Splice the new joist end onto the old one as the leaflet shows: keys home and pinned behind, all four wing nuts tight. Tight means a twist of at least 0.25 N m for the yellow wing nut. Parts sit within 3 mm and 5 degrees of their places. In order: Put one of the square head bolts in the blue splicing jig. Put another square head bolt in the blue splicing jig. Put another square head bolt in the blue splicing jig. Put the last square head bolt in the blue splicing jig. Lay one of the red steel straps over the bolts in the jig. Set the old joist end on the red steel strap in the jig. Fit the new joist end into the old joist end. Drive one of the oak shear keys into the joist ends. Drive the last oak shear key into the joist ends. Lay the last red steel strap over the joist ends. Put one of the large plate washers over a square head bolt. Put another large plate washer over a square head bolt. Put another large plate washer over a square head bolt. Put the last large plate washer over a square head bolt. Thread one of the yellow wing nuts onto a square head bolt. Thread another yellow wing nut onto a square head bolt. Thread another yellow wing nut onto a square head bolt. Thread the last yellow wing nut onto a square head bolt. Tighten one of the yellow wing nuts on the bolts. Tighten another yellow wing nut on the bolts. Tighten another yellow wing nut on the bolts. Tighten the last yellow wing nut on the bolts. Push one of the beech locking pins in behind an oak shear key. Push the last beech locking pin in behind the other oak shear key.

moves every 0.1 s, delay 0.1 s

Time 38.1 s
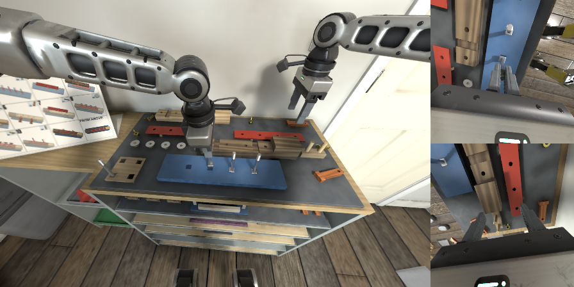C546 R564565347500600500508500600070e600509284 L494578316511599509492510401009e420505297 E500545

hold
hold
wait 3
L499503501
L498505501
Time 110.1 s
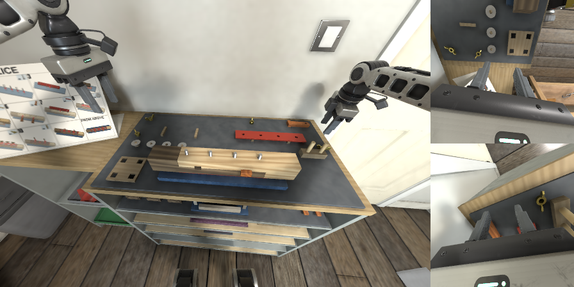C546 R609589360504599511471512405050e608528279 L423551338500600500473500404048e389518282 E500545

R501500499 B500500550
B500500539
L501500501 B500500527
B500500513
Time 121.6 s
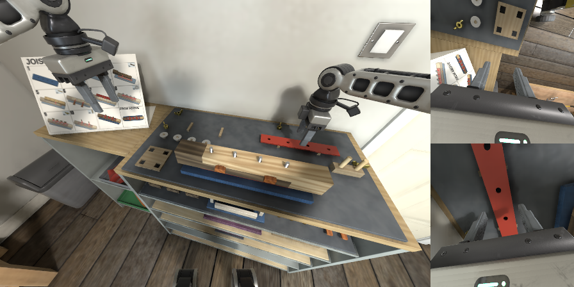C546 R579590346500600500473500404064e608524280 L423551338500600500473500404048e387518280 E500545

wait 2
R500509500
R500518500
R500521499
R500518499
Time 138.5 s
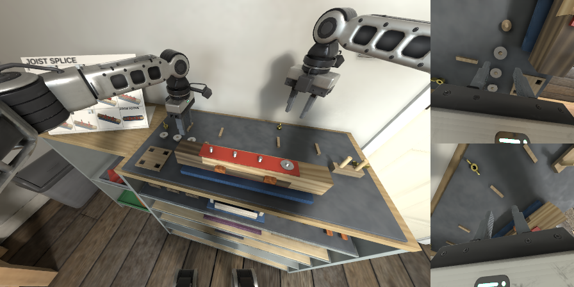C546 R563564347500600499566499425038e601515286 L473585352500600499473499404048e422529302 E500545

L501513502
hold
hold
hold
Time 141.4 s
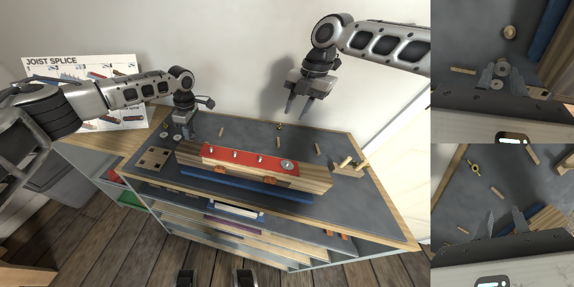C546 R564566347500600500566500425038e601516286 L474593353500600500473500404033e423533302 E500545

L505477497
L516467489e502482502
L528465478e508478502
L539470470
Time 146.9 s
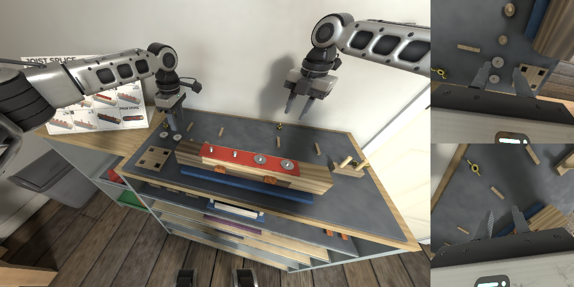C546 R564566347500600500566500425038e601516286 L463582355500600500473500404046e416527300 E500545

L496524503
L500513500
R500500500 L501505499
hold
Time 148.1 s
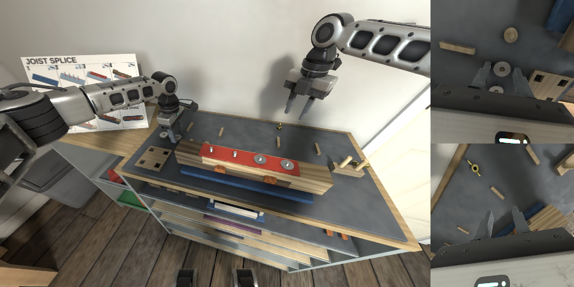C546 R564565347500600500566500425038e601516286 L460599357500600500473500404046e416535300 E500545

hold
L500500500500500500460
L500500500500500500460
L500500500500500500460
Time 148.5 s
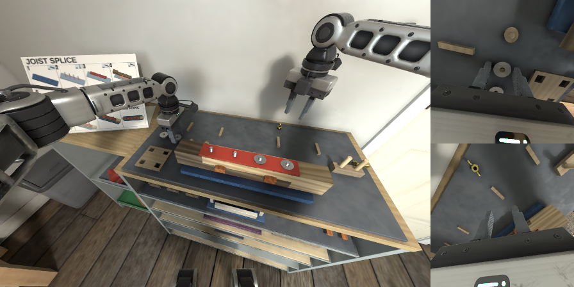C546 R564565347500600500566500425038e601516286 L460599357500600500473500404033e416535300 E500545

L500500500500500500490
L500500500500500500490
L500500500500500500490
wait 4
L500493500
L500486500
L500483500
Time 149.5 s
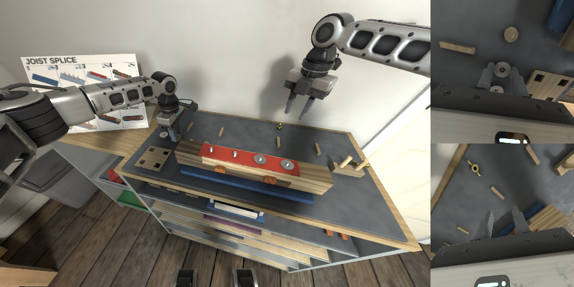C546 R564565347500600500566500425038e601516286 L460597357500600500473500404033e416535300 E500545

L501486500
L501492500
hold
hold
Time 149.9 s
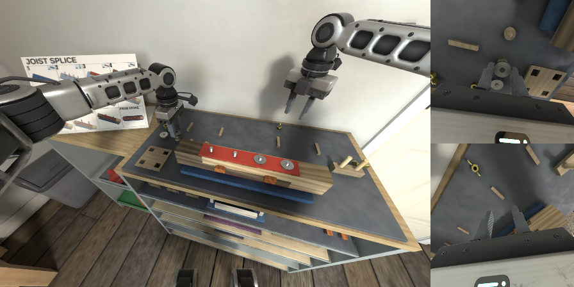C546 R564565347500600500566500425038e601516286 L460592357500600500473500404033e416532300 E500545

L501489499
L504477496
L514468489
Re500499500 L526467481e503482501
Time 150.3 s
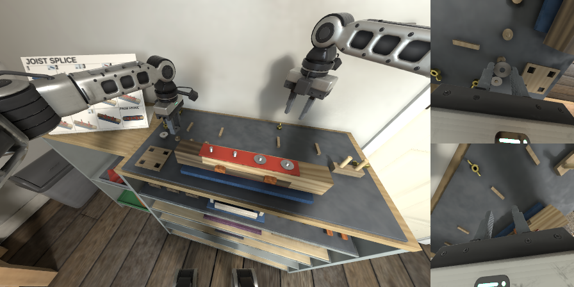C546 R564565347500600500566500425038e601516286 L461586355500600500474500404033e416530300 E500545

L538472473e509482503
L545479468
L546484464
L546486463
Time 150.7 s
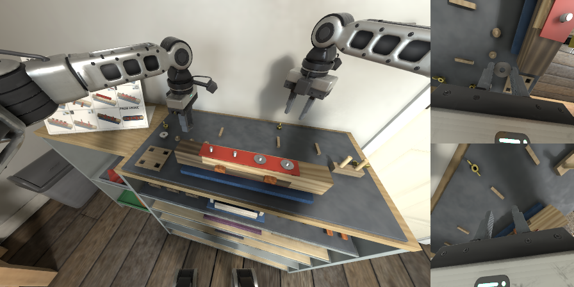C546 R564565347500600500566500425038e601516286 L478575343500600500473500404033e419524301 E500545

L549487463
L552487464
L550487466e534490505
L545489468e533489503
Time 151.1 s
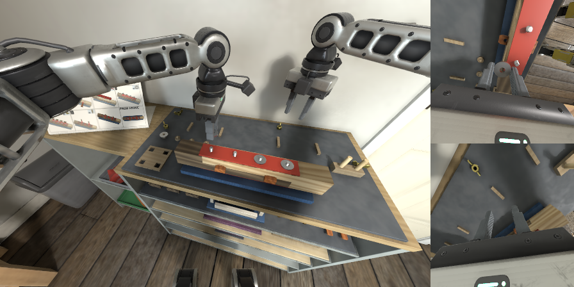C546 R564565347500600500566500425038e601516286 L499569327500600500473500404033e429521303 E500545

L536498472
L526508479
L513516489
L504518497
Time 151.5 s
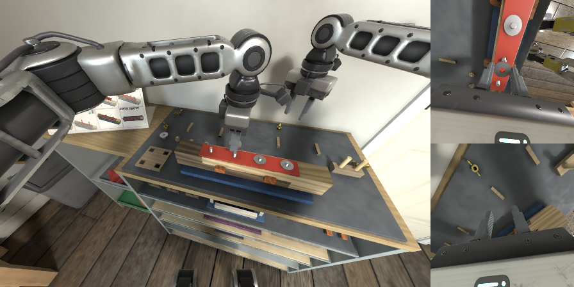C546 R564566347500600500566500425038e601516286 L513570317499600500473500404033e442519304 E500545

L501512500
hold
hold
hold
hold
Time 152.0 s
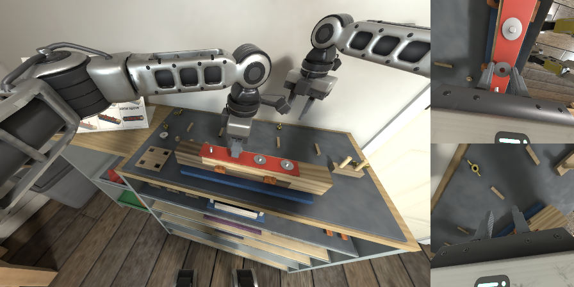C546 R564566347500600500566500425038e601516286 L513574316500600500473500404033e442522305 E500545

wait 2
L498503500
L497506499
L497507499
L498507499
L499507499
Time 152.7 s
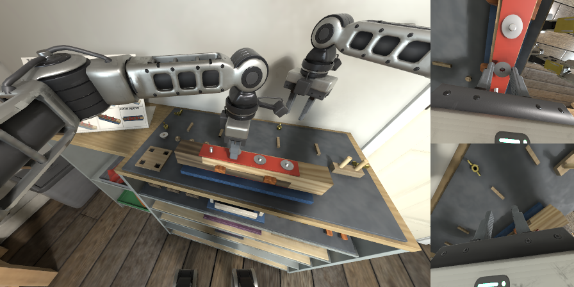C546 R564566347500600500566500425038e601516286 L512576316500600500473500404033e441523305 E500545

L499507499
L499505499
L499502499500500500500
hold
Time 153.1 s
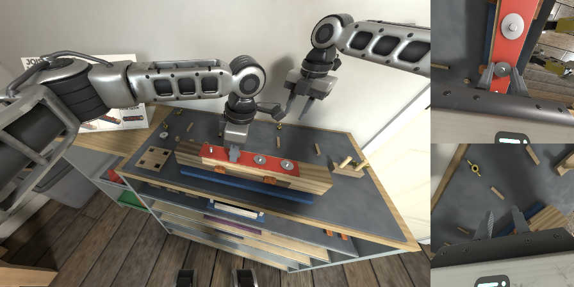C546 R564566347500600500566500425038e601516286 L512578316500600500473500404033e441525305 E500545

hold
L499500499500500501515
L499500499500500501513
hold
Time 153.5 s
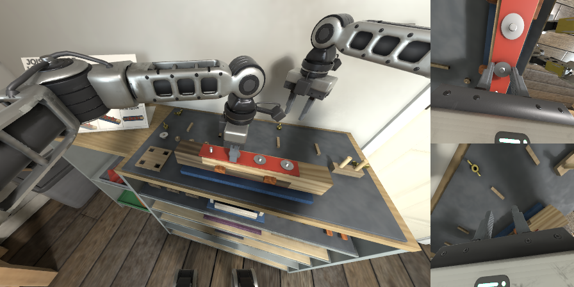C546 R564566347500600500566500425038e601516286 L512579316500600500473501404045e441525305 E500545

hold
hold
hold
L499487501500499500500
L494475504500496500500
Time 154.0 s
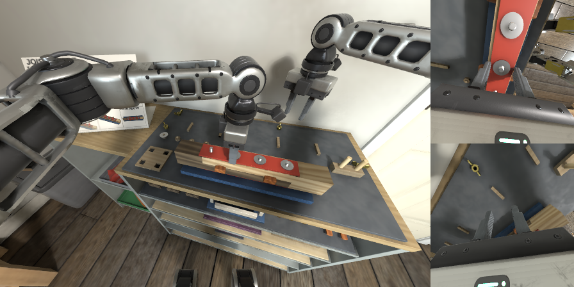C546 R564566347500600500566500425038e601516286 L512578316500600500473500404046e441525305 E500545

L478474513500485499500e479484497
L460483523499474500500
L449494532499467500500
L446505537500464500500
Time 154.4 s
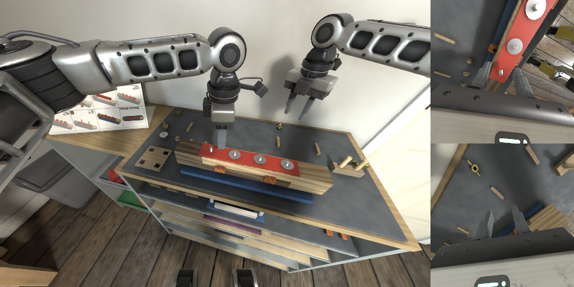C546 R564565347500600500566500425038e601516286 L500569323500600500500500400046e433519304 E500545

L445512537500463500500
L444514535500463500500
L445514535500463500500e473505491
L445514538500463501500e481504493
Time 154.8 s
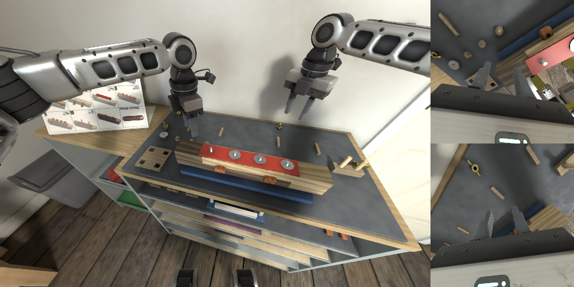C546 R564565347500600500566500425038e601516286 L477573339501600500553500415046e417522300 E500545

L446513539500464501500e486505494
L447516538500465500500e491507496
L450521534500468500500
L458526527501473500500
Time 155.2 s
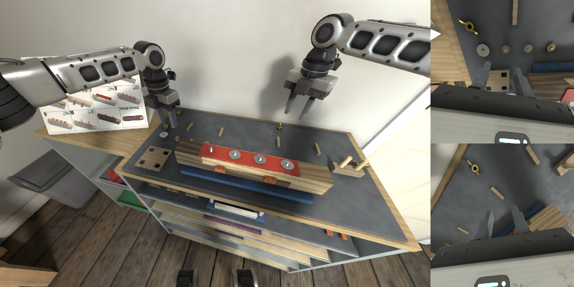C545 R564565347500600500566500425038e601515286 L453579355500600499589499455046e411524298 E500545

L476528515501484500500
L492526504
L501516500500500501500
hold
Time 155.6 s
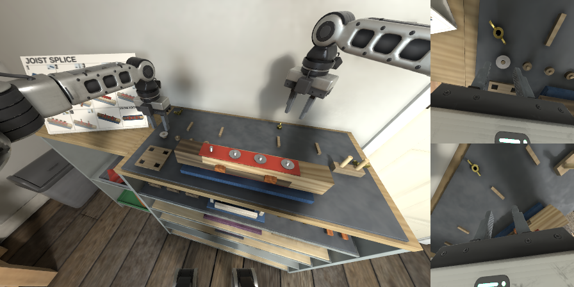C546 R564565347500600500566500425038e601515286 L445590361501600500596499473046e410530297 E500545

hold
hold
hold
L501508500
L501515499
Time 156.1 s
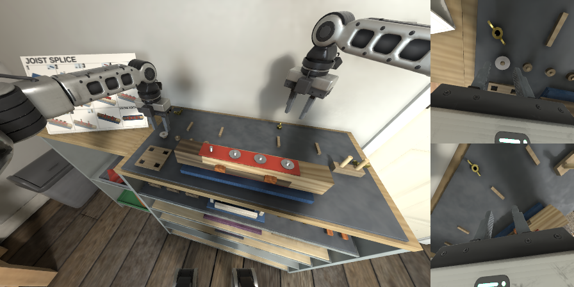C546 R564565347500600500566500425038e601515286 L445591361500600500596500473046e411530298 E500545

L500518499
L500514500
L500508500
L500502501501500500500
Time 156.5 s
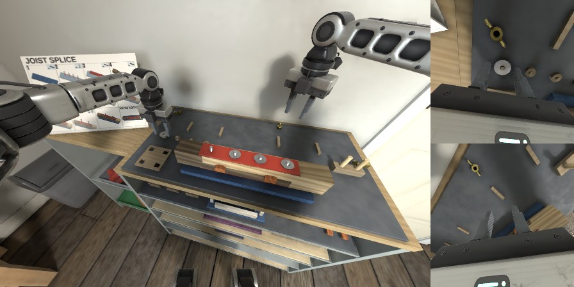C546 R564565347500600500566500425038e601515286 L445597361500600500596500473046e411534298 E500545

hold
L500500500
hold
L500500500500500500460
L500500500500500500460
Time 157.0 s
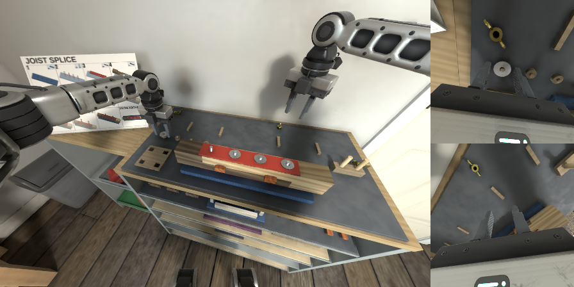C546 R564565347500600500566500425038e601515286 L445598361500600501596500473046e411534298 E500545

L500500500500500500463
hold
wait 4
L500493500
L500487499
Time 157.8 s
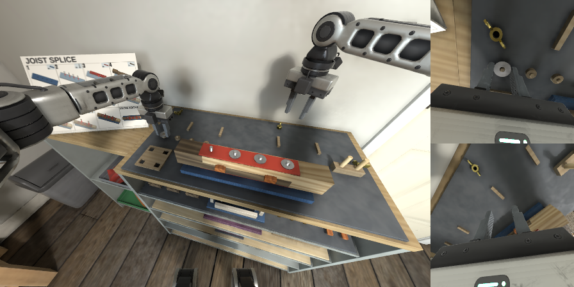C546 R564565347500600500566500425038e601515286 L445598361500600500596500473033e411534298 E500545

L500485500
L499488500
L500493500
hold
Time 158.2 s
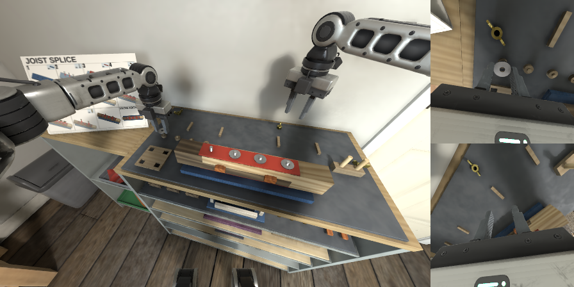C546 R564565347500600500566500425038e601515286 L445593361500600501596500473033e410532297 E500545

L500500500
hold
L500498500
L503487499500502500500e499490499
L508475496500507500500
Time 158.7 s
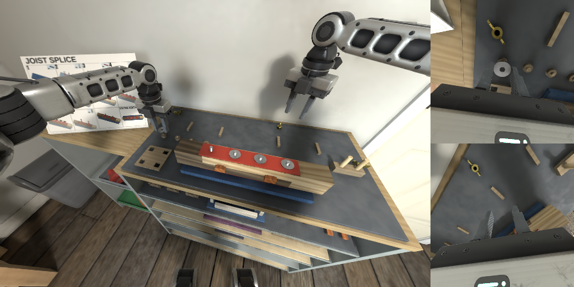C546 R564565347500600500566500425038e601515286 L445591361500600500596500473033e410531297 E500545

L521469485500519500500
L535470474499531500500
L545474466499539500500
L552480462499543500500e508490503
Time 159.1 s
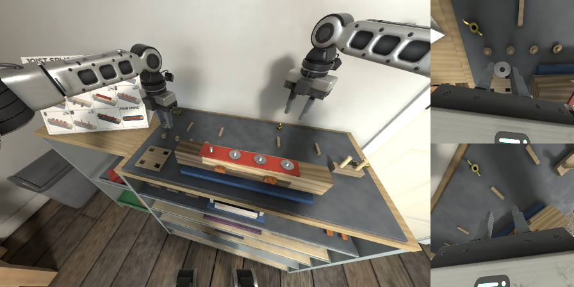C546 R564566347500600500566500425038e601516286 L456579353500600500582500442033e409526297 E500545

L553482459500545500500e511488504
L553481458500545500500
L551482459499545500500
L548485462499544500500
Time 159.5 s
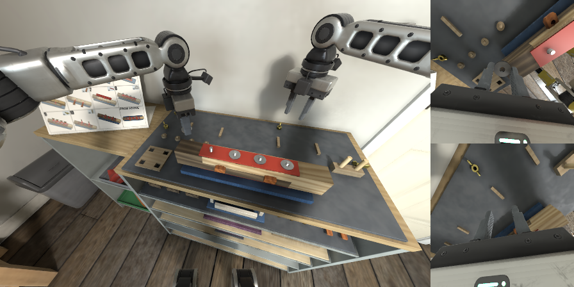C546 R564566347500600500566499425038e601516286 L479571335500600501528501404033e414521299 E500545

L543492466500539500500
L535499471500531500500e522497506
L520510483499518500500
L507517494499507499500
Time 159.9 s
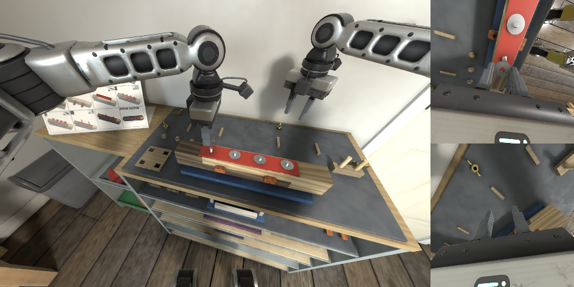C545 R564566347500600500566500425038e601516286 L495569321500600500476500403033e425520302 E500545

L501513499
L500505500
hold
hold
hold
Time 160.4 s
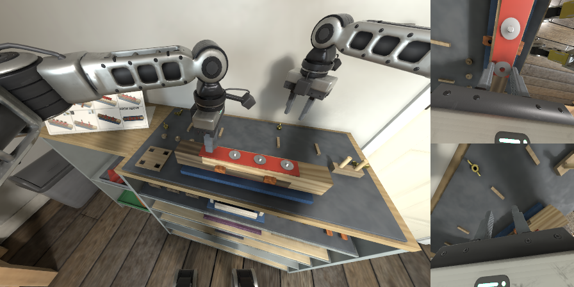C546 R564566347500600500566500425038e601516286 L496573321501600500473500404033e426522303 E500545

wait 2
L499503501501500501500
L498507502
L498509501
L499508500
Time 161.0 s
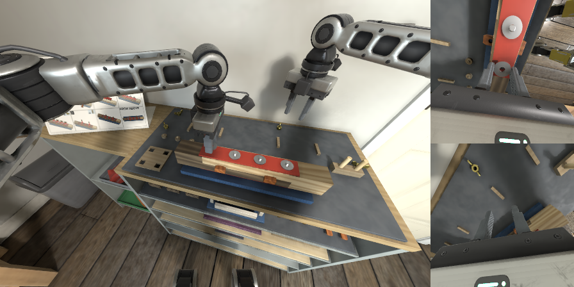C546 R564566347500600500566500425038e601516286 L495575321499600501473500404033e426523303 E500545

L500508500
L499508500
L499505500
hold
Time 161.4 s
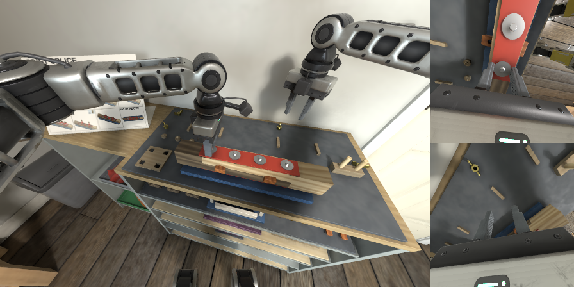C546 R564566347500600500566500425038e601516286 L495579321500600500473500404033e425525303 E500545

hold
L500501500500500500514
L500501500500500500513
L500500500
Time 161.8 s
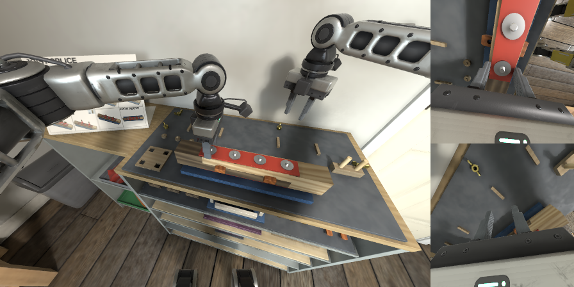C546 R564566347500600500566500425038e601516286 L495579321500600501473501404047e425525303 E500545

hold
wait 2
R502503509502500499500 L495490502500491500500
R505509520503500497500 L491482503500481500500
R506522532505500494500 L486481505500470500500
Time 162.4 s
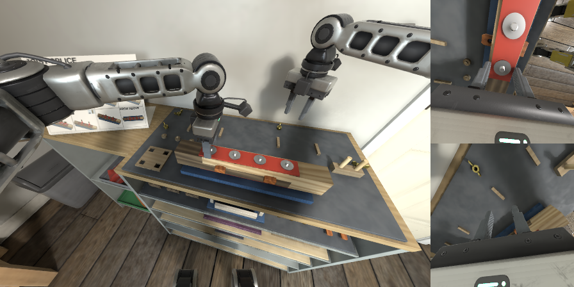C545 R564566349501600501566500425038e600516286 L494577321500600500478500402046e425524303 E500545

R506534540506499493500 L482486506500461500492e487488495
R507539543507499492500 L479489507500457500500
R508539540507500493500 L479491507500456499500
R507534529506500495500 L479490507500456499500
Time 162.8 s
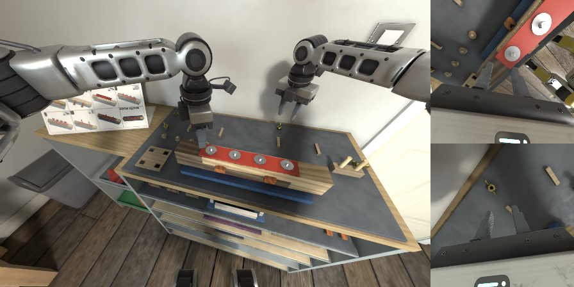C546 R567579364510599508567499426038e591521294 L487571324500600501531501405038e419520300 E500545

R505526517504500497500 L480489506499456500500
R503514508502500498500 L480489506499456500500e487491493
L480491506500457500500
L483497504500466500500
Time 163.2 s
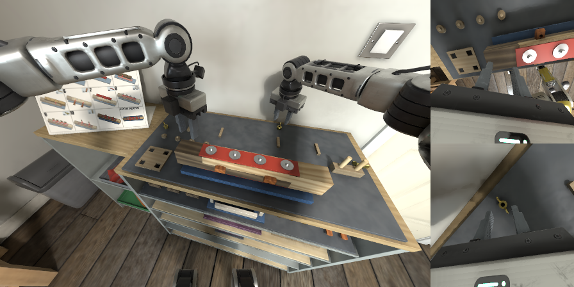C546 R569590373516598513567500426038e584528297 L478566327500600500583500444038e412517298 E500545

L488502502500476500500
L494503501500487500500
hold
hold
